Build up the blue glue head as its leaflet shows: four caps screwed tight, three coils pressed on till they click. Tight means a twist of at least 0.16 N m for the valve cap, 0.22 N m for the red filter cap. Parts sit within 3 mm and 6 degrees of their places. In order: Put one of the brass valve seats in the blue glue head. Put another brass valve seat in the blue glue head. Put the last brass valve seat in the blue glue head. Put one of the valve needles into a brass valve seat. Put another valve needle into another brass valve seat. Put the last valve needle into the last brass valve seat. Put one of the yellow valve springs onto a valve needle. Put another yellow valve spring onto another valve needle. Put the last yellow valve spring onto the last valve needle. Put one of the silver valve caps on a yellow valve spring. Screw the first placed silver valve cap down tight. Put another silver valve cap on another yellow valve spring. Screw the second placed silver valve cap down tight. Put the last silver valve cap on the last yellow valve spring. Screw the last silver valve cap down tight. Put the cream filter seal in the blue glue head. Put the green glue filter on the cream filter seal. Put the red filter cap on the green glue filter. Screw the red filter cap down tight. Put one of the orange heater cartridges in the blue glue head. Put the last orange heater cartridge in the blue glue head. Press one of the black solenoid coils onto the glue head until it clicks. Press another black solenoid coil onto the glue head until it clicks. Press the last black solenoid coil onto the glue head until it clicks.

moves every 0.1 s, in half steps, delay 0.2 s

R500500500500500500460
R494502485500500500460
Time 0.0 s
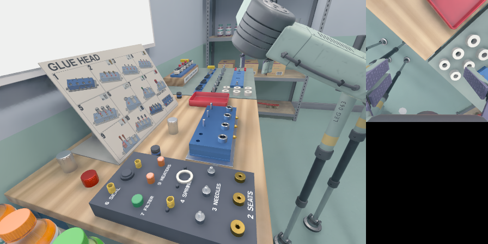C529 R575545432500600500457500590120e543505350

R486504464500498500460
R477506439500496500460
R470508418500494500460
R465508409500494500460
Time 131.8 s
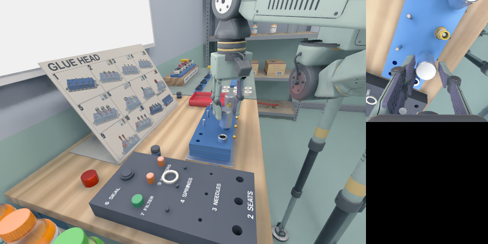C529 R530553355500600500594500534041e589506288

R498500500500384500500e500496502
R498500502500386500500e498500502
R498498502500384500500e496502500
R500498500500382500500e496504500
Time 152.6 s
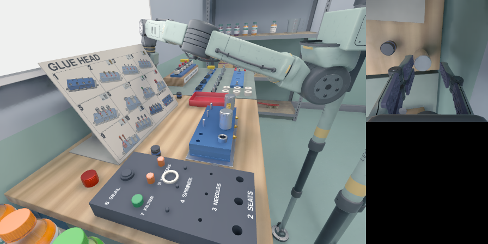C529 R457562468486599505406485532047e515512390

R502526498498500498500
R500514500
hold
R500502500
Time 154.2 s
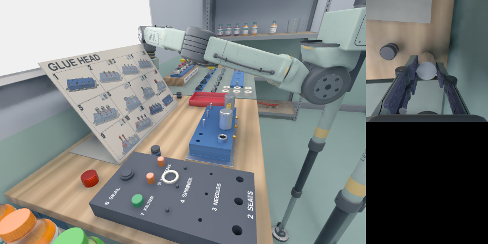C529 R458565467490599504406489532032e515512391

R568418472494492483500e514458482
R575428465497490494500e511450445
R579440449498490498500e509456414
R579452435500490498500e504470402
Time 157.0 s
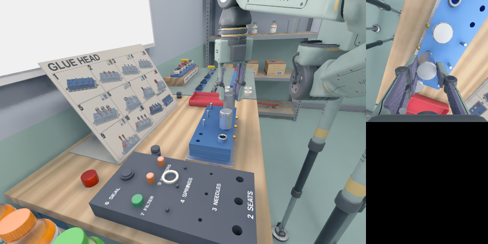C529 R535547369500600500400500491032e576505291

hold
R500502500500500502500
R498506500501500506500
R498508500503500506500
R500508500
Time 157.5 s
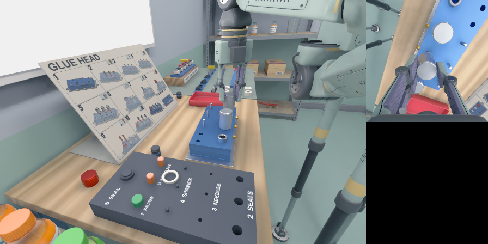C529 R534548369499600500400499491032e577506291

R500510500
R500512500
R500510498
R502510498
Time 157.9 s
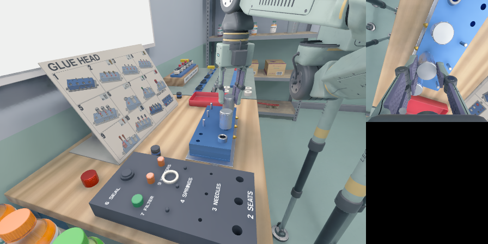C529 R534550369497600501400497491032e577508290

R500510500
R500510500
R500508500
hold
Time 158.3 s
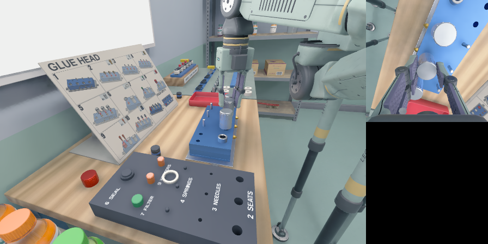C529 R534552369497600501400497491032e577508289

hold
R500506500500548500500e481528494
R500506500500598500500e475540491
R500508500500614500500e470544494
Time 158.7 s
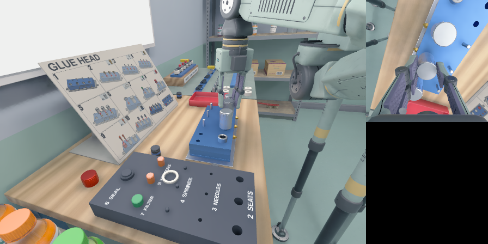C529 R534552369497600502400497506032e575511289

R500508500500618500500e480532496
R500508502500618500500e492510499
R500508502500620502500e502496500
R500508502500620500500e500496500
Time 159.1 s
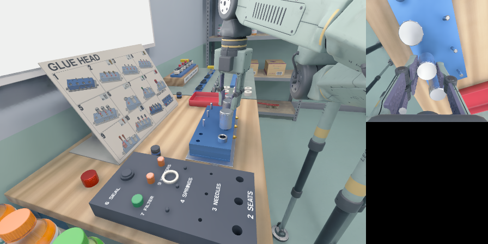C529 R534552369500600503439497579032e571516288

R500508502502618500500e496502501
R500508502502618500500e494504501
R500508502502618500500e494500503
R500506502502616500500e494500503
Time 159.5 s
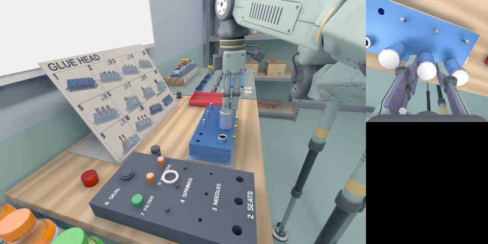C529 R534552369502600502525497597032e570515289

R500506502502620500500e498494504
R500506502502620498500e498492504
R500506504500618498500e494492503
R501506504500618498500e490500503
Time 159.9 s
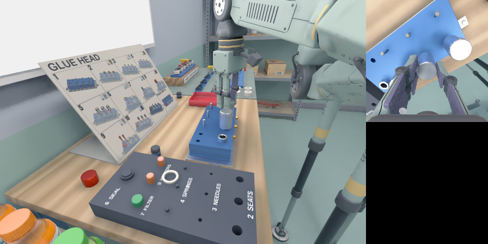C529 R534552369503600500590497543032e570513290

R501508504502616498500e492506501
R502508502502618498500e496506500
R502506502500618498500e494506499
R502506502500618498500e496506500
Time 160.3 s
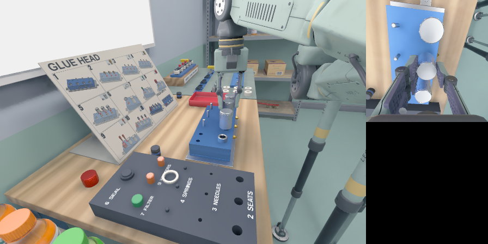C529 R534552369502600497590497456032e568513291

R502508502500616498500e504500499
R502506502500618498500e508496497
R502506502500618498500e508500497
R502506500498618498500e507504495
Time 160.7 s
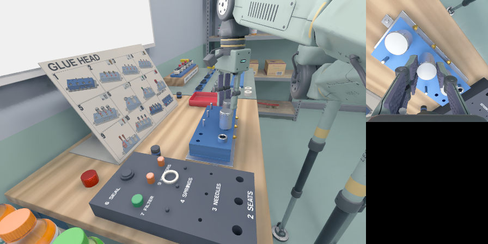C529 R534553369499600497523497403032e569513290

R502506500498620498500e489526495
R502506500498618500500e465560494
R502506500498612500500e452572500
R502506500498568500500
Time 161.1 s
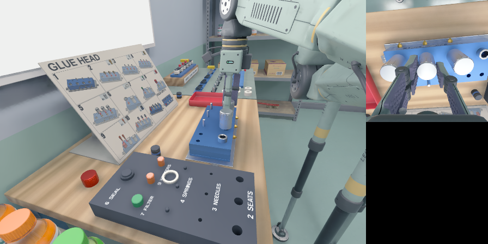C529 R534553369496600499439497421032e567519289

R502506500498524500500
hold
hold
R500500500500500500500
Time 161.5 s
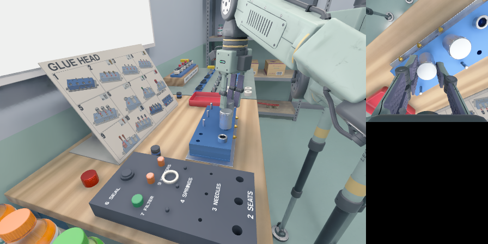C529 R534553369496600500418497443032e562525289

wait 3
R500500500500500500514
R500500500500500500509
hold
hold
R500500500500498500500
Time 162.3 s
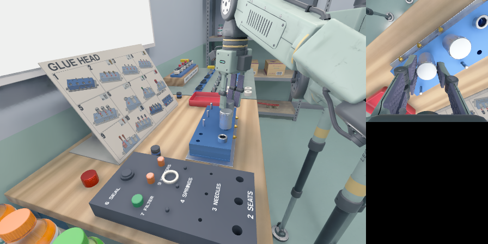C529 R534553369496600500418497443041e562526289

R500502500500464496500e534450498
R500504500501420492500e563412498
R500502500503398494500e564416504
R500500500502394500500
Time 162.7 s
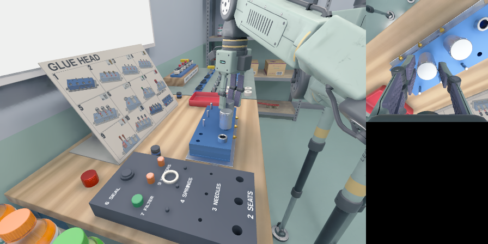C529 R534553369499600499431498428041e569516289

R500500500500394500500
R500500500500392500500e526470505
R500500500502392500500e504500499
R500500500500394500500e500502498
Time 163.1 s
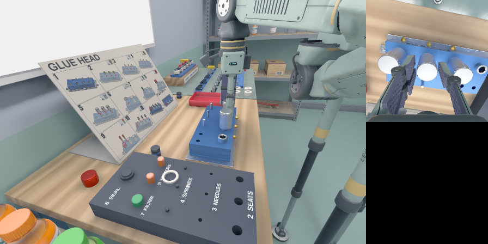C529 R534553369500600500505499400041e578504291

R502500500500396500500e502498500
R502500500500394500500e500502500
R500500500500394500500e498502500
R500502502500392500500e496504500
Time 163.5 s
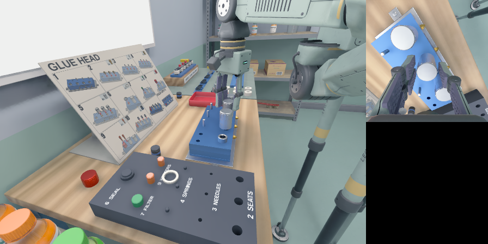C529 R535553369500600500576500435041e578505291

R500500502500392500500e500498502
R500500500500394500500e500498502
R500500500500394500500e502496502
R500500502500394500500e500498502
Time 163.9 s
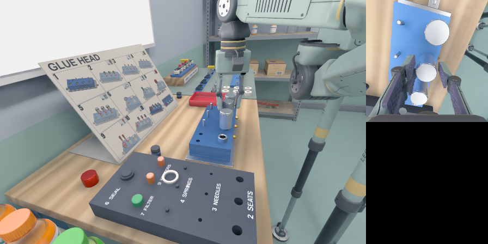C529 R534553369500600500599500511041e578504291

R500500502500394500500e494504499
R498500502500392500500e492506499
R498500500500392500500e496502500
R500500500500392500500e496504500
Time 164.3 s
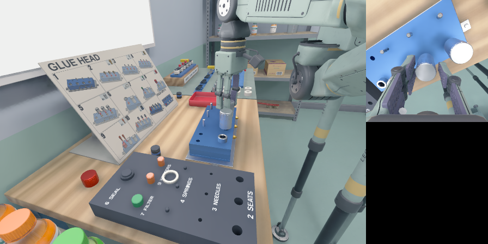C529 R534553370500600500560500580041e577505291

R500500500500394500500e500500500
R500500500500396500500e500500500
R498500498500394500500e502498500
R498500498500392500500e502500498
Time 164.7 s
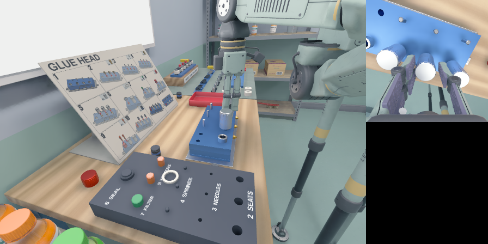C529 R534553370500600500484500599041e577505291

R500500500500392500500e500502498
R500500500502394500500e502502498
R500500500500396500500e498504498
R500500500500396500482e500498500
